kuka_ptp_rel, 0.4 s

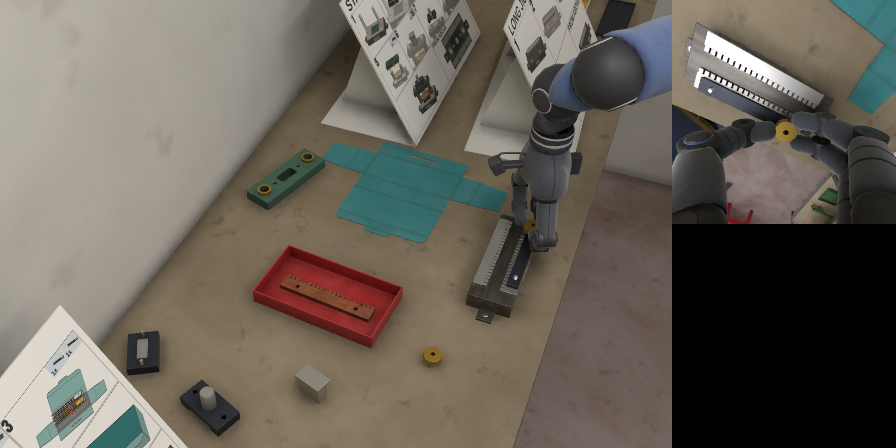R joints 158 41 -126 128 -73 46 -146, 526 -229 50, 0 0 -100, 70 -72 0, 16, tips 0 -21 158, 15 18 160, -15 18 160. Torso joints 237. Base. Camera 86 670 987, 50 -52 -69, -73 -69 -1

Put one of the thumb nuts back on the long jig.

PTP_REL {A1 -0.14, A2 0.07, A3 0.06, A4 0.18, A5 0.09, A6 -0.17, A7 0.20}
GRIP(1.2)
